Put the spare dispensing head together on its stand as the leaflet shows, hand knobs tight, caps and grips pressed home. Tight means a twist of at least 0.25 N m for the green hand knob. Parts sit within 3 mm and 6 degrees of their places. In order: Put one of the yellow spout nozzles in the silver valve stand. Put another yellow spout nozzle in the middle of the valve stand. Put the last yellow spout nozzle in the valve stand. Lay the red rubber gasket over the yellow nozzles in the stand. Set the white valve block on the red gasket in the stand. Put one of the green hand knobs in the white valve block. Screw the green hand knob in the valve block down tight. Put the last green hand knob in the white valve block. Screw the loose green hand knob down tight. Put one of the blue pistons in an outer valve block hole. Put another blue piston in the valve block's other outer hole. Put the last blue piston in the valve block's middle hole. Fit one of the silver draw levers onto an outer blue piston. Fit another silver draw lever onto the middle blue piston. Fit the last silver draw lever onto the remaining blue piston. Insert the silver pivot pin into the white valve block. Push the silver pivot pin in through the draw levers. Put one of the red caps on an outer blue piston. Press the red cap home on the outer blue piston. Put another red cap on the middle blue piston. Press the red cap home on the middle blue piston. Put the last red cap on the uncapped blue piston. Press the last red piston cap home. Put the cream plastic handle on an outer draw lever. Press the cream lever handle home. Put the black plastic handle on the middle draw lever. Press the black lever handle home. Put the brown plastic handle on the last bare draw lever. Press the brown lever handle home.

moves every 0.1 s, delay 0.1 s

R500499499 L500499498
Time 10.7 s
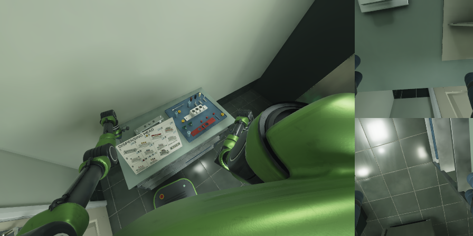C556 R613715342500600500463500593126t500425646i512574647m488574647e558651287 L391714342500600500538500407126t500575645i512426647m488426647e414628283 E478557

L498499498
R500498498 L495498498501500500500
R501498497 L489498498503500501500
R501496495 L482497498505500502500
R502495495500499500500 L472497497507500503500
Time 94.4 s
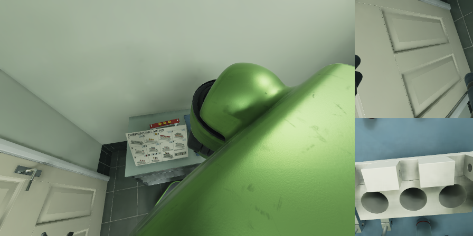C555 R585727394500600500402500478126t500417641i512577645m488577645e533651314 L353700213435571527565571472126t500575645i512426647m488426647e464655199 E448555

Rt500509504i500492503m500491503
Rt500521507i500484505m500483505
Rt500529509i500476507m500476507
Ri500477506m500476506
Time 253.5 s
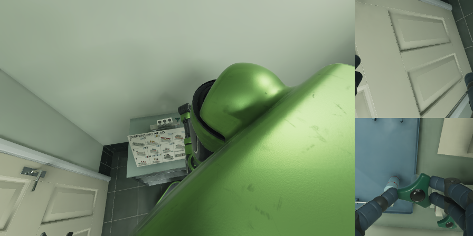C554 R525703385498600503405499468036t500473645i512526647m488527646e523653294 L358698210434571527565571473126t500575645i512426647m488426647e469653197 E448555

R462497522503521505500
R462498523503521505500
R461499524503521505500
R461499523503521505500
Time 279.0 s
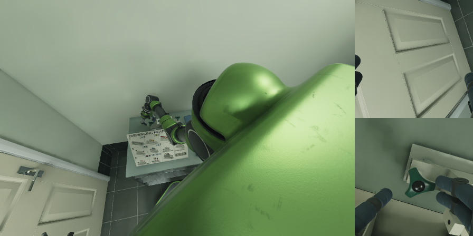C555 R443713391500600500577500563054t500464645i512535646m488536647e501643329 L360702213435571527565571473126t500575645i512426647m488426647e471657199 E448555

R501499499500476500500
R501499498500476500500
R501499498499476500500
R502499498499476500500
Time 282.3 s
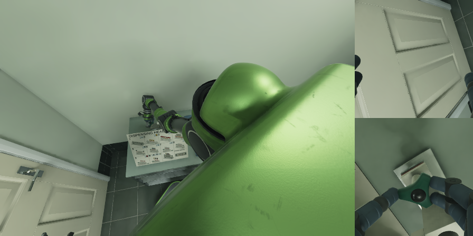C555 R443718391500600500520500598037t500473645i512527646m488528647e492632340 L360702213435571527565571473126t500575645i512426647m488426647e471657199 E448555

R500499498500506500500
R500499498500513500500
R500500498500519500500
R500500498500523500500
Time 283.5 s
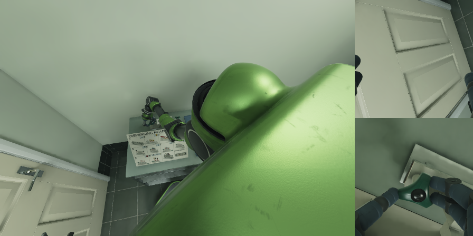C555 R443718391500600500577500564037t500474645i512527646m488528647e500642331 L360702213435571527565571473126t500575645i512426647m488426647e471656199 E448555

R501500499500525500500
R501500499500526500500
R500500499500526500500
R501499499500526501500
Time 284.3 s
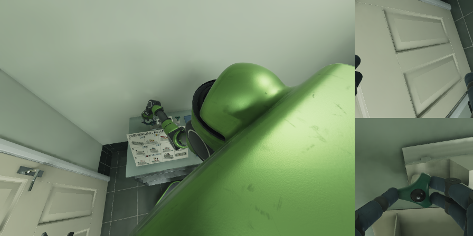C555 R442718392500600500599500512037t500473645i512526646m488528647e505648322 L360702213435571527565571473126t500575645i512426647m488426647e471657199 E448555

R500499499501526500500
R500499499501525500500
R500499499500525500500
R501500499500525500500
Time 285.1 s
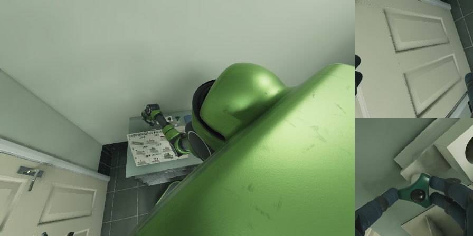C555 R442718393500600500590500457036t500473645i512526646m488528647e507651315 L360703213435571527565571473126t500575645i512426647m488426647e471657199 E448555

R500499499501524500500
R500499499500520500500
R500499499500515500500
hold
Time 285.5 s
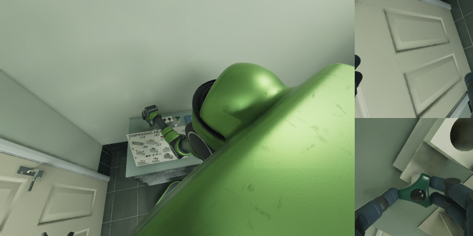C555 R442718393500600500577500437036t500473645i512526646m488528647e507651313 L360702213435571527565571473126t500575645i512426647m488426647e471657199 E448555

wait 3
Rt500510497i500492498m500490497
Rt500503499i500497499m500497499
Rt500499500i500501500m500501500
Rt500498500i500502500m500502500
Rt500497500i500503500m500503500
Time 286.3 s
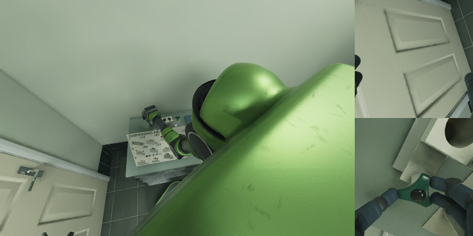C555 R442718393500600500575500434039t500472645i512528646m488529647e507651313 L360702213435571527565571473126t500575645i512426647m488426647e471657199 E448555

Rt500496500i500504500m500504500
Rt500493500i500506500m500506500
hold
Rt500496501m500503500
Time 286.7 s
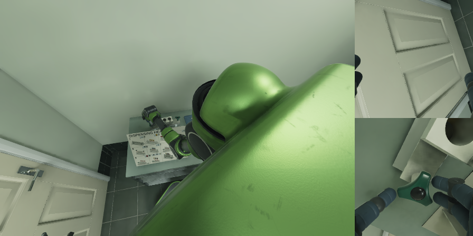C555 R442718393500600500575500434049t500466645i512532646m488534647e507651313 L360703213435571527565571473126t500575645i512426647m488426647e471657199 E448555

Ri500502501
hold
R501495499i500501500
R501491499
R501487499
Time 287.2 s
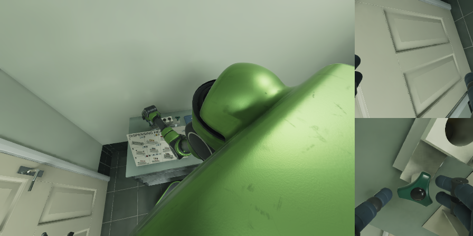C555 R442718393500600500575500434054t500464646i512535647m488535647e507652313 L360703213435571527565571473126t500575645i512426647m488426647e471657199 E448555

R501486500
R500487499500494500500
R500490499500488500500
R500493498500481500500
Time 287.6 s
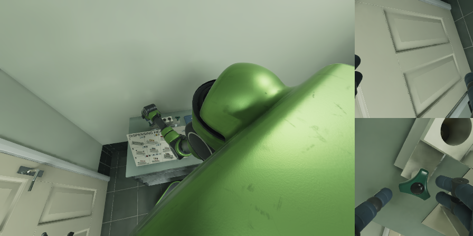C555 R442714393500600500577500436055t500464646i512535646m488535647e508652313 L360703213435571527565571473126t500575645i512426647m488426647e471657199 E448555

R500496498500478500500
R500498498500476501500
R500499498500476501500
R500499498500476501500
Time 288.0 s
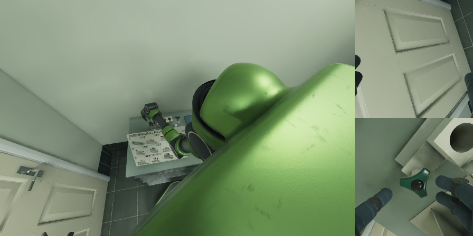C555 R442713393500600500590500457055t500464646i512535646m488535647e508651315 L360703213435571527565571473126t500575645i512426647m488426647e471657199 E448555

R501499498500476500500
R501499498500476500500
R501499498500476500500
R501499498500476500500
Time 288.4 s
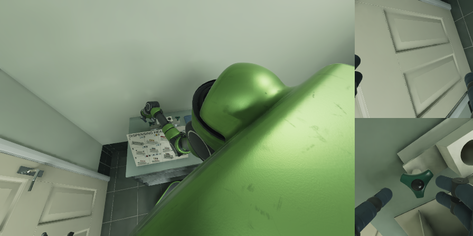C555 R442713392500600500599500483055t500464646i512535646m488535647e507650317 L360703213435571527565571473126t500575645i512426647m488426647e471657199 E448555

R501499498500476500500
R502499498499476500500
R502499498499476500500
R501499499499476500500
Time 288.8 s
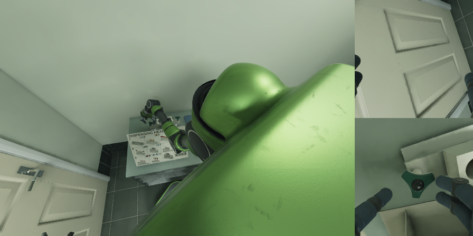C555 R442713392500600500599500510055t500464646i512535646m488535647e506648321 L360703213435571527565571473126t500575645i512426647m488426647e471657199 E448555

R500499499500476500500
R501500499500476500500
R501500499500476500500
R502500498500476500500
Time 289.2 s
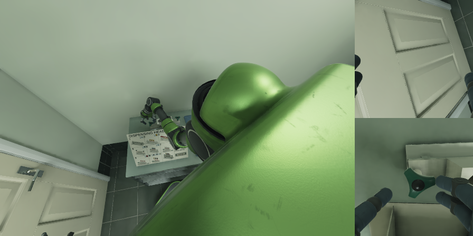C555 R442713392500600500593500537055t500464646i512535646m488535647e503646325 L360703213435571527565571473126t500575645i512426647m488426647e471657199 E448555

R501499498500476500500
R502499498499476500500
R501499499499476500500
R501499499500476500500
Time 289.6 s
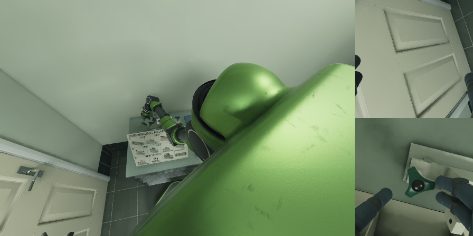C555 R443713391500600500580500561055t500464646i512535646m488535647e501643329 L360702213435571527565571473126t500575645i512426647m488426647e471657199 E448555

R501499499500476500500
R502499498500476500500
R502498499500476500500
R501498498500476500500
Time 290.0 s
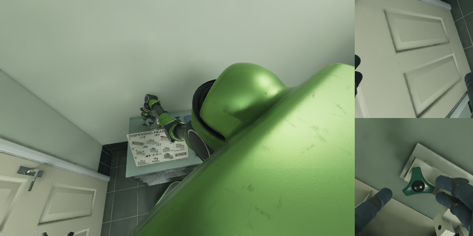C555 R443713391500600500560500580055t500464646i512535646m488535647e498640333 L360703213435571527565571473126t500575645i512426647m488426647e471657199 E448555

R501498499500476500500
R501500498499476500500
R501502498499476500500
R501504498500480500500
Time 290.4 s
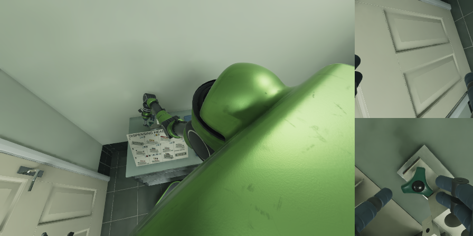C555 R443713391500600500536500593055t500464646i512535646m488535647e495636337 L360702213435571527565571473126t500575645i512426647m488426647e471657199 E448555

R501506498500485500500
R502508498500491500500
R501509499
R501509500
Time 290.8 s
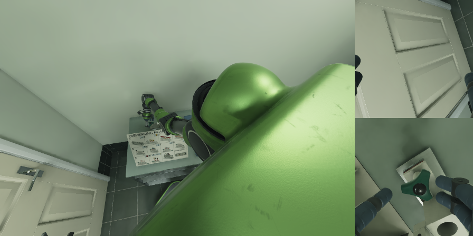C555 R443715391499600500520500598055t500464646i512535646m488535647e493633339 L360703213435571527565571473126t500575645i512426647m488426647e471657199 E448555

R501509499
hold
hold
R501500499
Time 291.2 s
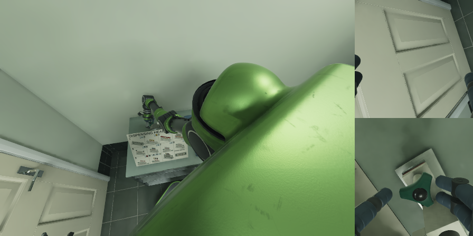C555 R443718391499600500520501598055t500464646i512535646m488535647e492632340 L360703213435571527565571473126t500575645i512426647m488426647e471657199 E448555

Rt500504500i500496500m500496500
Rt500505500i500495500m500495500
Rt500505500m500495500
Rt500505500i500495500m500495500
Rt500506500i500495500m500499500
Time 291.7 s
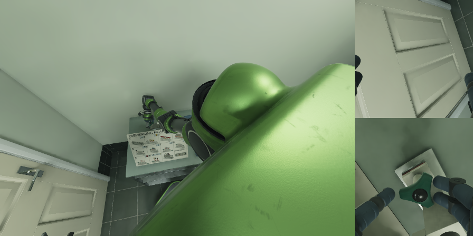C555 R443718391499600500520500598046t500468646i512531646m488532647e492632340 L360702213435571527565571473126t500575645i512426647m488426647e471657199 E448555

Rt500506500i500495500
Rt500506500i500501500
Rt500501500i500499500m500499500
Rt500506498i500495499m500494499
Rt500511496i500489498m500490498
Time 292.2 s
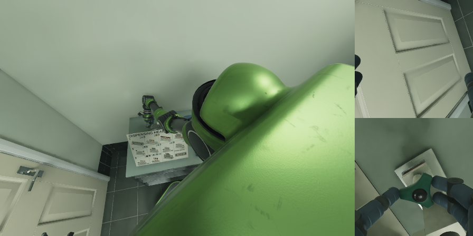C555 R443718391499600500520500598038t500475645i512529647m488531647e492632340 L360703213435571527565571473126t500575645i512426647m488426647e471657199 E448555

Rt500515495i500486497m500486497
hold
Rt500514495i500486496
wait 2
R501498499500503500500
R501498499500506500500
R500498499500513500500
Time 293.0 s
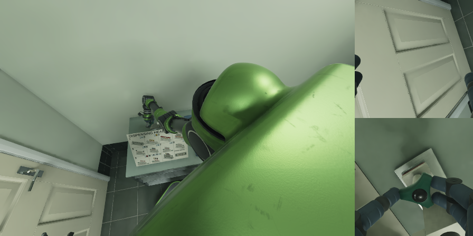C555 R443718391500600500522500598037t500475645i512528646m488530647e492633340 L360702213435571527565571473126t500575645i512426647m488426647e471657199 E448555

R500498499500519500500
R500498499500523500500
R500498499500525500500
R500499499500525500500
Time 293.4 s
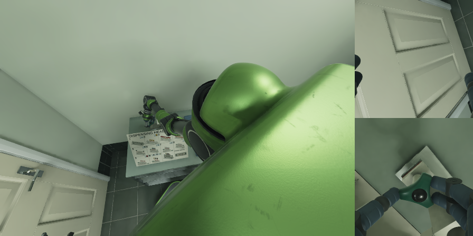C555 R443718391500600500544500590037t500475645i512528646m488530647e495636337 L360702213435571527565571473126t500575645i512426647m488426647e471656199 E448555

R500499499500525500500
R500499499500525500500
R500499500500525500500
R501499500500526500500
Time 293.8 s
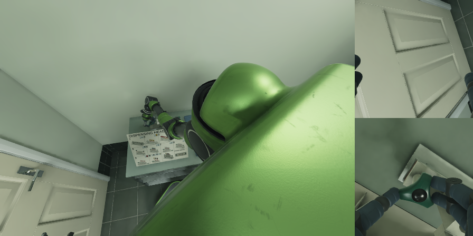C555 R443718391500600500567500574037t500475645i512528646m488529647e498640333 L360702213435571527565571473126t500575645i512426647m488426647e471656199 E448555

R501498499500526501500
R501498499500526501500
R501498499500525500500
R501498499500525500500
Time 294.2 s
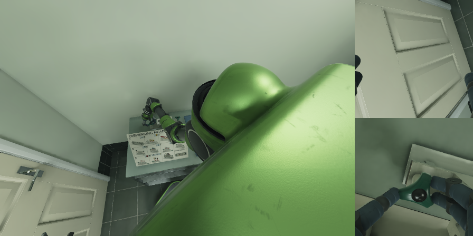C555 R443718391500600499585500552037t500475645i512527646m488529647e502644328 L360703213435571527565571473126t500575645i512426647m488426647e471656199 E448555

R502498499501525500500
R502499499501525500500
R502499499501525500500
R502499499500526500500i500489497
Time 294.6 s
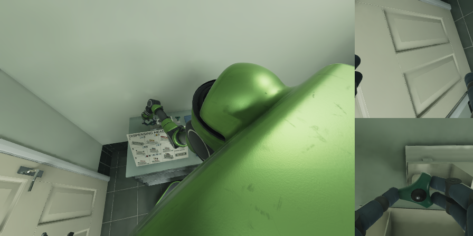C555 R443718392500600500596500526037t500474645i512527646m488529647e504647324 L360702212435571527565571473126t500575645i512426647m488426647e472656199 E448555

R502499499500526500500
R502499499500526500500
R501499498500525500500
R501499498501525500500
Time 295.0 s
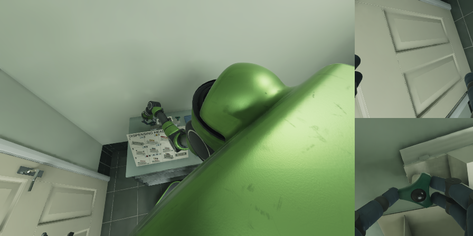C555 R443719392500600500600500498037t500474645i512527646m488529647e506649319 L360703212435571527565571473126t500575645i512426647m488426647e472656199 E448555

R501499498501525500500
R501499498501525500500
R502499498500525500500
R502499498500525500500
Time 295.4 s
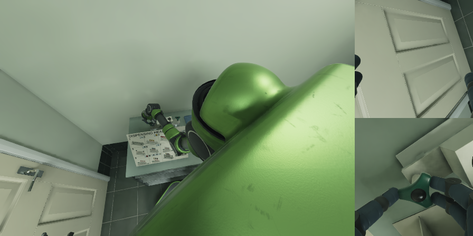C555 R442718392500600500595500470037t500474645i512527646m488529647e507650316 L360702212435571527565571473126t500575645i512426647m488426647e471656199 E448555

R502499499500526500500
R502498499500526499500
R502498498500525499500
R502498498500520500500
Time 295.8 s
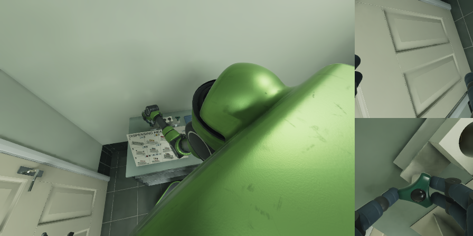C555 R443718393500600500583500444037t500474645i512527646m488528647e508651313 L360703212435571527565571473126t500575645i512426647m488426647e471657199 E448555

R502499498501514500500
R502499498501508500500
hold
hold
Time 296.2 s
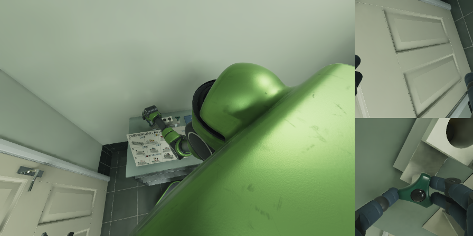C555 R443718393499600500575501434037t500474645i512527646m488528647e508652312 L360702212435571527565571473126t500575645i512426647m488426647e471656199 E448555

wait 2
Rt500508498i500495499m500494499
Rt500499500i500499500m500499500
Rt500498500i500502500m500502500
Rt500498500i500503500m500503500
Rt500498500i500504500m500504500
